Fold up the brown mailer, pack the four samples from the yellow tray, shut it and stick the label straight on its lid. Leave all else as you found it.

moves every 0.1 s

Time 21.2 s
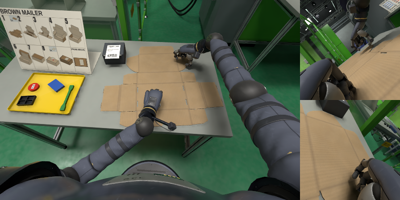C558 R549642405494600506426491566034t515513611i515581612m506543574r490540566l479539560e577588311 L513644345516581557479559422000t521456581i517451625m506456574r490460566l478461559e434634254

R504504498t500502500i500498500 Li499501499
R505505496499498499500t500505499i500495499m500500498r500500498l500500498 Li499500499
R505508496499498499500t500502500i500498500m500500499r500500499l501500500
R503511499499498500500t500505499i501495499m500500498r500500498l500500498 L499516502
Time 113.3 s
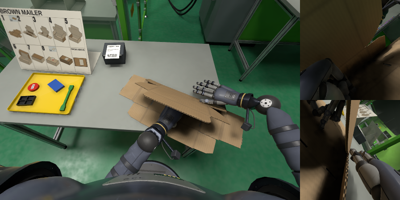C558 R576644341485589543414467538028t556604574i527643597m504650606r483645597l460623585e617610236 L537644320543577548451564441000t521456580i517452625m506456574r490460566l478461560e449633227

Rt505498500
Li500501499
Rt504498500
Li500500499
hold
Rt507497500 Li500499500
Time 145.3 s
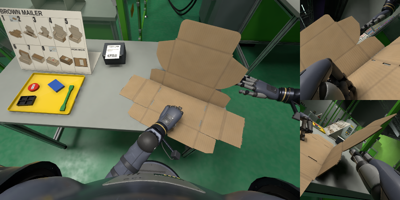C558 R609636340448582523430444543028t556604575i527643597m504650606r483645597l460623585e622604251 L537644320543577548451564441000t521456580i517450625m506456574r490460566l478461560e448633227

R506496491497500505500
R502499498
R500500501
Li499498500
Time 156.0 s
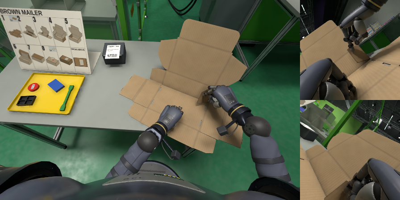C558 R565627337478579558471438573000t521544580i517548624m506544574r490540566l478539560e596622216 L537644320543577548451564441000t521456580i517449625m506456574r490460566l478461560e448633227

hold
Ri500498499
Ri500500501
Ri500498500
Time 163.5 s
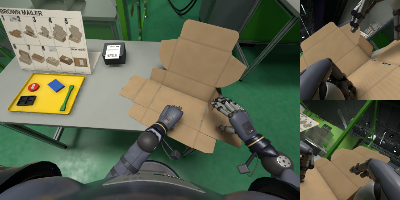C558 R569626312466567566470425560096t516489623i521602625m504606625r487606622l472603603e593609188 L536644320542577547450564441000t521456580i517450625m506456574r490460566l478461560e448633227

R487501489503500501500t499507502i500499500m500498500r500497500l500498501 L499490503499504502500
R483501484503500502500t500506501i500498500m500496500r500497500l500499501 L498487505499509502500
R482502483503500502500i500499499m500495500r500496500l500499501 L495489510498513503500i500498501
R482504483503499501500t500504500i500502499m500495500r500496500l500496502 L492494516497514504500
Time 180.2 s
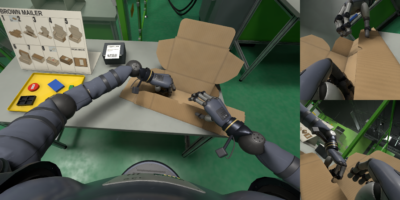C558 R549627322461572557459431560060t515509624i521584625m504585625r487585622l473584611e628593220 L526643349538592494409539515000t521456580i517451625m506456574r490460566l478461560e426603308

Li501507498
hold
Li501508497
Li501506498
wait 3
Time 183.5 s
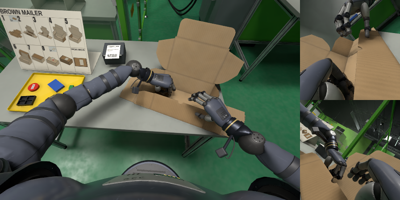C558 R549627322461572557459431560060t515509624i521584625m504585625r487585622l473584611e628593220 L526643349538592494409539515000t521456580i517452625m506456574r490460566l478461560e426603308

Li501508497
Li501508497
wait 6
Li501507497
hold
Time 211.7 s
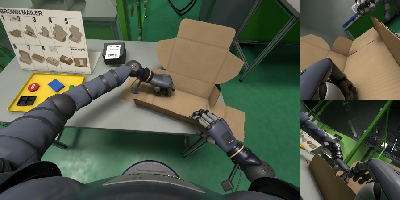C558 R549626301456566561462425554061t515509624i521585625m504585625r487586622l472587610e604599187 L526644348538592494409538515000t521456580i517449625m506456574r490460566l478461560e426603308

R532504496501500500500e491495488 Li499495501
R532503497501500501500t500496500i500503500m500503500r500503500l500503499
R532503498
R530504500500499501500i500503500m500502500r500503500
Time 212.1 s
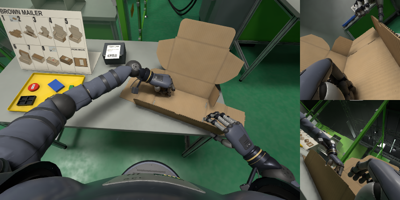C558 R562627299456565562462424553067t515506624i521588625m504588625r487588622l472590609e600597182 L526644348538592494409538515000t521456580i517450625m506456574r490460566l478461560e426603308

R524502510501495501500
R517500521500491501500i500501500
R511498528500488500500
R505498530500486500500
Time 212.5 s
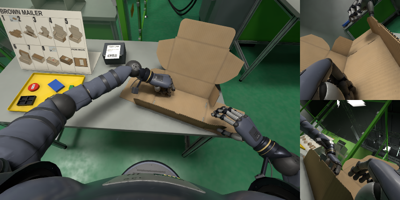C558 R570627306448564556457423547069t516504624i521589625m504589625r487590622l472591609e609600193 L526644348538592494409538515000t521456580i517450625m506456574r490460566l478461560e426603308

R498497530499485500500
R492496527499485499500
R485495523499485498500e524498545 Li499494501
R479494518499485497500 Li499494501
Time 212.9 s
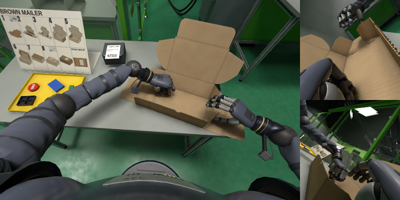C558 R566625317437565542446424537071t516503624i521589625m504589625r487590622l472591609e621601214 L526644348538592494409538515000t521456580i517450625m506456574r490460566l478461560e426603308

R474495512498485497500t498502501 Li499494501
R472497507498486497500t498503501 Li499494501
R477498504499489498500 Li499494501
R483499502500493499500 Li499494501
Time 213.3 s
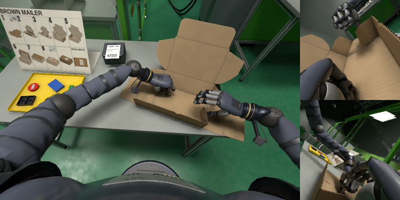C558 R555624319433569527436428526071t514503625i521589625m504589625r487590622l472591609e625601228 L526644348538592494409538515000t521456580i517449625m506456574r490460566l478461560e426602308

R491500501500497499500t500503500
hold
hold
Rt501502500
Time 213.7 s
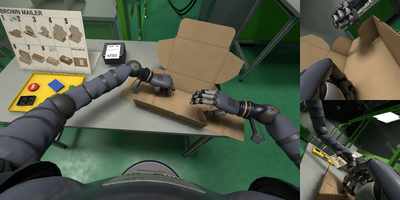C558 R552624319433570525435428525069t514505625i521589625m504589625r487590622l472591609e625601230 L526644348538592494409538515000t521456580i517449625m506456574r490460566l478461560e426602308

hold
hold
hold
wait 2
Rt501501499
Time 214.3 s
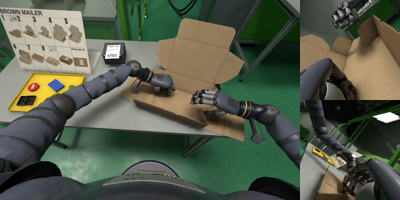C558 R552624319433570525435428525069t515505625i521589625m504589625r487590622l472591609e625601230 L526644348538592494409538515000t521456580i517449625m506456574r490460566l478461560e426603308

Rt501500499
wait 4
Rt500500501
hold
Li499495501
hold
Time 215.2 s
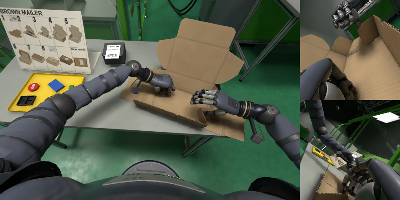C558 R552624319433570525435428525070t515504625i521589625m504589625r487590622l472591609e625601230 L526644348538592494409538515000t521456580i517449625m506456574r490460566l478461560e426603308

hold
R507502503500500501500e501499500
R516503504500501502500
R527504505501501503500
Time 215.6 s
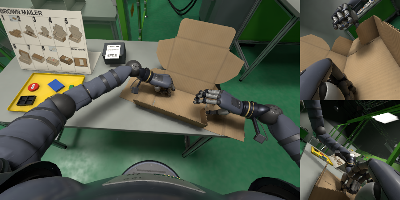C558 R557624320432568526436427525070t515504625i521589625m504589625r487590622l472591609e625601230 L526644348538592494409538515000t521456580i517449625m506456574r490460566l478461560e426603308

R534506505502501504500r500497500l500498500
R537507502501502505500t500505500i500497500m500498500r500499500l500499500e498501495
R537508499501502504500t500509500i500495500m500497500r500496500l500497500
R536509494501502503500t500510500i500494500m500497500e494506491
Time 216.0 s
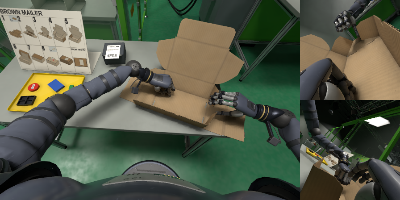C558 R573627320428563530442422524061t515510625i521586625m504587625r487587622l473585610e624602227 L526644348538592494409538515000t521456580i517449625m506456574r490460566l478461560e426603308

R533510490501501503500t500501500i500497500m500497500
R532511487501501503500t500503500i500497500r500495500l499499499
R532511487501501502500t501515498i500491499m500495499r500493500l499497499e494505492
R532510486501501502500t500503500i500495500m500495500r500495500l499502498
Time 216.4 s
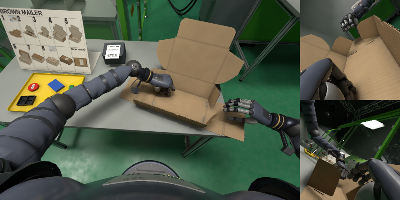C558 R587631314427559533446420524046t516519624i521579625m504583625r487581622l473581611e621605223 L526643348538592494409538515000t521456580i517450625m506456574r490460566l478461560e426602308

R532509486500501502500t500501500i500496500m500495500r500495500l500500498e495504496
R532508487500500502500m500496501l500500499
R532506488t500505499i500498500m500501500r500496500l500495500
R533506488500500501500t500501500i500498500m500497500l500497500
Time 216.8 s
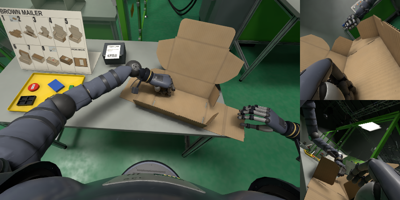C558 R601633308425557534448418524044t515519624i521577625m504580625r487577622l472580609e620605222 L526644348538592494409538515000t521456580i517449625m506456574r490460566l478461560e426603308

R531509488500500501500t500506499i500496499r500497500l500496500
R522518492500500501500t501515497i500491499m500493499
R511526496500499501500t500501500i500499500m499500500
R496526502t500509499i500495500m500497500e495509512
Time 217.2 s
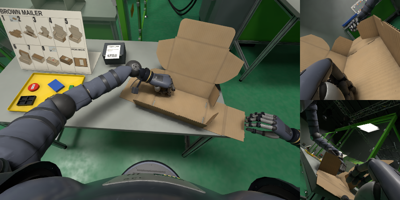C558 R608642304424555534450417523031t516527623i521571625m504575625r487575622l472577609e619607226 L526644348538592494409538515000t521456580i517450625m506456574r490460566l478461560e426603308

R485520508500500500500t499491502i500504501m500500501
R482512509m500499500
R484504508
R491500506t500496500
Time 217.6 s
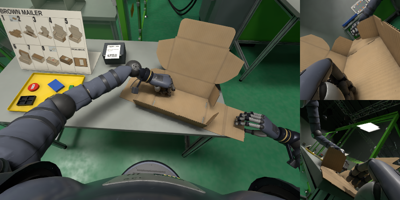C558 R601645308424555534450417523039t515520625i521574626m504575625r487575622l472577609e617610227 L526644348538592494409538515000t521456580i517449625m506456574r490460566l478461560e426603308

hold
hold
hold
R501495501
R500488501499500499500
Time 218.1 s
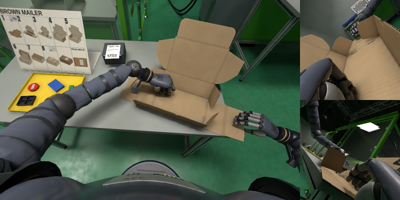C558 R601644308424555534450417523040t515519624i521574626m504575625r487575622l472577609e617610227 L526644348538592494409538515000t521456580i517450625m506456574r490460566l478461560e426603308

R499480502e508489490
R497474502499500498500
R496472503499500498500
R494473503499500498500e499499491
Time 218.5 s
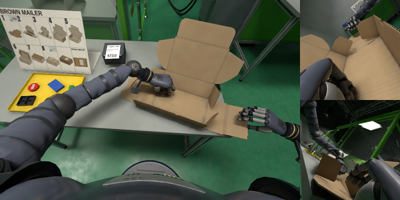C558 R600634308426558533447419524041t515519624i521574626m504575625r487575622l472577609e620605222 L526644349538592494409538515000t521456580i517450625m506456574r490460566l478461560e426603308

R492473505t500501500
R491473506499500499500
R490474507499500498500t500502500
R487476507499500498500
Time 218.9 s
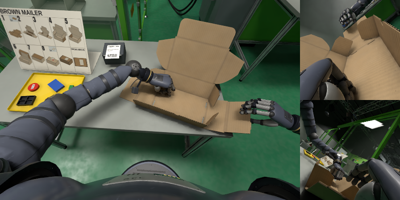C558 R596622310428561532444421525042t515518624i521574626m504575625r487575622l472577609e621604219 L526644348538592494409538515000t521456580i517450625m506456574r490460566l478461560e426603308

R485478508t500503500
R483480508499500499500
R481480509t500503500e505494500
R480482508500500499500 Li499494501
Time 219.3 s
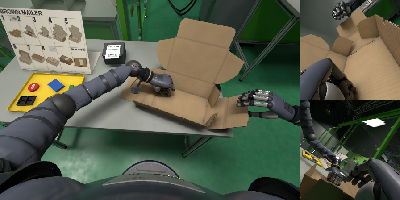C558 R588613313429563531443422526041t515519625i521574626m504575625r487575622l472577609e622601219 L526644348538592494409538515000t521456580i517450625m506456574r490460566l478461560e426602308

R483487507500500499500 Li499494501
R488491506 Li499494501
R494495504
Rt500503500
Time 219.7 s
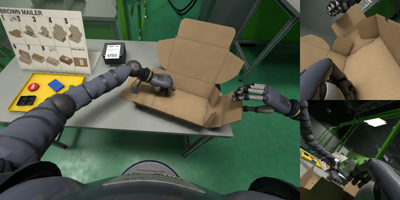C558 R583608315430564531442423526040t515519625i521574626m504575625r487575622l472577609e623601220 L526644348538592494409538515000t521456580i517449625m506456574r490460566l478461560e426602308

hold
hold
R496499503t500502499
R491496506499500499500
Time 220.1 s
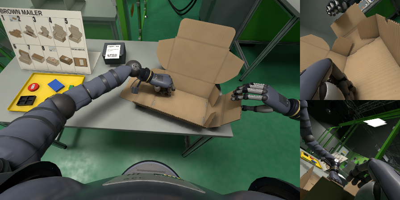C558 R581608316430564531442423526039t515520624i521574626m504575625r487575622l472577609e623601220 L526644348538592494409538515000t521456580i517449625m506456574r490460566l478461560e426602308

R485493508499500498500
R481492509499500498500e505495507
R479494510499500498500t501501500
R478496511
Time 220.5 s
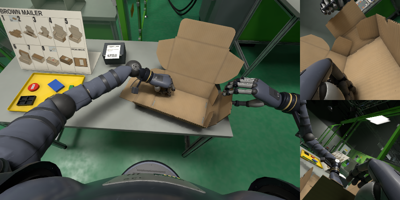C558 R573605320432567530439426527039t515520624i521574626m504575625r487575622l472577609e625599224 L526644348538592494409538515000t521456580i517449625m506456574r490460566l478461560e426603308

R478497512499501499500 Li499495501
R478499511499501498500e504497512
R478500511499500498500
R479501511
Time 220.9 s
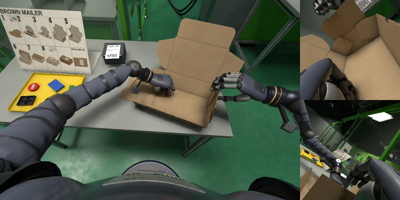C558 R563604324434569529437428529039t516520624i521574626m504575625r487575622l472577609e627598229 L526644349538592494409538515000t521456580i517449625m506456574r490460566l478461560e426603308

R479503510500500499500t499500500
R479506509
R482506507500500499500
R487505505
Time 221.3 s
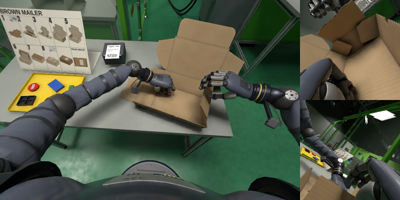C558 R555606327435570529436429529041t515518624i521574626m504575625r487575622l472577609e626600235 L526644348538592494409538515000t521456580i517449625m506456574r490460566l478461560e426603308

R494503504e501499503
R498502502
hold
Rt500503500
hold
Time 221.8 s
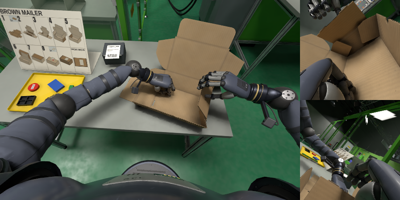C558 R554606327435570529436429529041t514518624i521574626m504575625r487575622l472577609e626600236 L526644349538592494409538515000t521456580i517449625m506456574r490460566l478461560e426603308

R498502503
R496504503t501503500
R494506504
R493507504
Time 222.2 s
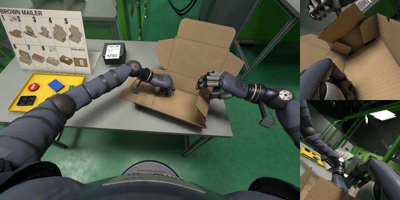C558 R552608328435570529436429529040t515519624i521574626m504575625r487575622l472577609e625601237 L526644349538592494409538515000t521456580i517450625m506456574r490460566l478461560e426603308

R493508504
R494510504
R495511504
R496510503
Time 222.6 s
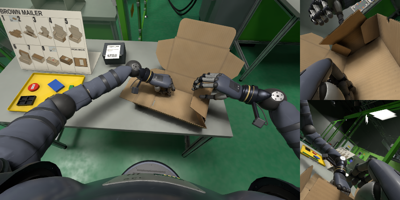C558 R550611329435570529436429529038t515521624i521574626m504575625r487575622l472577609e624603238 L526644349538592494409538515000t521456580i517449625m506456574r490460566l478461560e426603308

R498509503
R499508502t501499500
hold
Rt500496501
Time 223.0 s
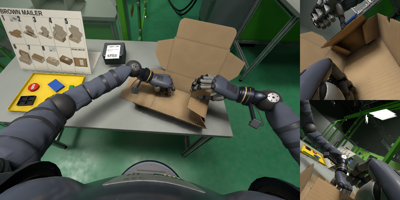C558 R549613329435570529436429529036t515523624i521574626m504575625r487575622l472577609e623605238 L526644349538592494409538515000t521456580i517449625m506456574r490460566l478461560e426603308

Rt500495501
Rt500495501
Rt500494501
Rt500494501
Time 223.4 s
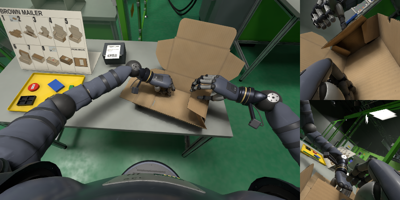C558 R549613329435570529436429529037t515522624i521574626m504575625r487575622l472577609e623605238 L526644349538592494409538515000t521456580i517449625m506456574r490460566l478461560e426603308

R501502501499500500500t500498500i500498500m500497500r500498500l500497500
R501502501498500497500t500503500i500497500m500499500
R502503501497500494500t501511498i500493499m500497500r500494500l500494500
R503502500496500492500t502523493i500487497m500494498
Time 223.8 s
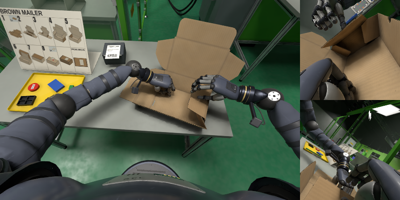C558 R550614329439575527432434531027t515529623i521569625m504572625r487571622l472573609e625602239 L526644348538592494409538515000t521456580i517449625m506456574r490460566l478461560e426603308

R504501500496501491500t503527491i500485496m500492498r500495500l500495500
R505501499496500490500t503529487i499483495m500490497r500496500l500496500
R506501499495500490500t502518492i499488496m500492498r500495500l500495500
R506502499495500490500i500489497m500494499
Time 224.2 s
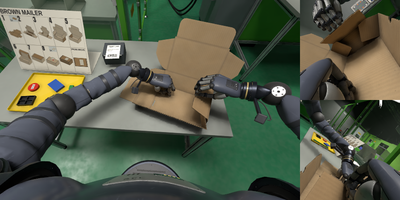C558 R553614328452585521423447535000t517553615i520559623m504563622r487565622l472567609e630594242 L526644348538592494409538515000t521456580i517449625m506456574r490460566l478461560e426603308

R506502500495500490500t501507497i500490497
R505502500495500490500t502508496i500489496
R505501499496500491500t502511494i499488495m500496499
R503500500495500490500t502512493i499487495
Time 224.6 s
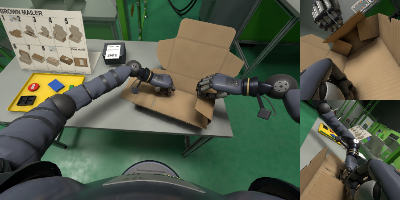C558 R555614327464592516416461538000t517553616i521559623m504562623r487564622l472566609e633587245 L526644348538592494409538515000t521456580i517449625m506456574r490460566l478461560e426603308

R501500500494500488500t502509495i500489496
R501500500494500487500t501502499i500493498m501499500
R503500499494500488500t501500500i500494498
R504502499495500490500t500495502i500497499m501500500
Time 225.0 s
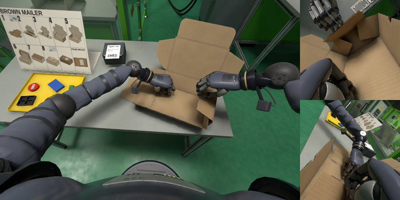C558 R556613327482598508411480541000t517552616i521559623m504563624r487564622l472566609e634585252 L526644348538592494409538515000t521456580i517449625m506456574r490460566l478461560e427603308

R505503499496500493500t499484506i500503501m500503501r500503500l500502500
R506503498497500495500t499472508i500512502m499509502r500508500l500508500 Li500496500
R507504498t499478507i500508502m499504502r500504500l500504500
R508504498t499479503i500515501m499511501r500510500l500510500
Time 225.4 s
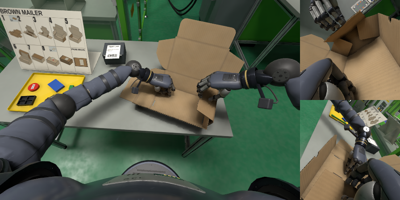C558 R558613326487599505410486542027t515527624i521568625m504572626r487569622l472571609e634583254 L526644349538592494409538515000t521456580i517449625m506456574r490460566l478461560e427603308

R508504498500500501500t499494501i500507501m500502500r500502500l500502500
R508506498501500502500t500489500i500515500m500509499r500510500l500510500
R508506498501499504500t500497500i500507500m500502499r500502500l500502500
R509507498502499507500t500489500i500514499m500508499r500510500l500510500
